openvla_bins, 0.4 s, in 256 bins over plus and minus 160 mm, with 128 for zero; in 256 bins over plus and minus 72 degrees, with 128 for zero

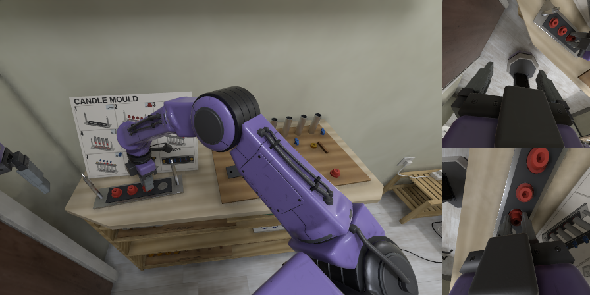R -262 129 653, -9 78 62, -68 -50 54, 24. L -412 98 362, 0 73 69, 83 -38 41, 94. Base. Head -34 43. Camera 1426, 0 -73 -69

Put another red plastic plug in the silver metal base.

127 130 128 132 132 124 37 128 128 128 128 128 128 255 128 128 128 128 128
